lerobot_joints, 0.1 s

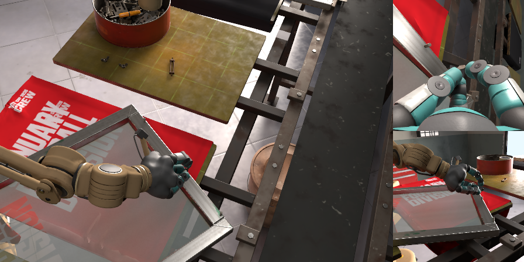R joints 37 53 116 50 57 -6, 764 -372 102, 82 19 -54, 46 -78 43, 7, tips 0 -6 117, 19 11 120, -12 7 121. Torso joints 113. Camera 542 -850 1001, 27 52 -81, 92 -39 6
{"j1.pos": 36.7, "j2.pos": 52.7, "j3.pos": 115.6, "j4.pos": 50.1, "j5.pos": 57.1, "j6.pos": -6.0, "grip.pos": 6, "thumb_x.pos": 0.0, "thumb_y.pos": -5.9, "thumb_z.pos": 117.1, "index_x.pos": 19.1, "index_y.pos": 11.0, "index_z.pos": 119.9, "middle_x.pos": -12.4, "middle_y.pos": 7.2, "middle_z.pos": 121.5, "t1.pos": 113.2}

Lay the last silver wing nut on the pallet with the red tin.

{"j1.pos": 33.4, "j2.pos": 48.5, "j3.pos": 118.6, "j4.pos": 47.9, "j5.pos": 56.7, "j6.pos": -4.2, "grip.pos": 0, "thumb_x.pos": 0.0, "thumb_y.pos": -1.6, "thumb_z.pos": 114.2, "index_x.pos": 19.8, "index_y.pos": 11.2, "index_z.pos": 119.9, "middle_x.pos": -6.0, "middle_y.pos": 2.9, "middle_z.pos": 118.0, "t1.pos": 113.2}
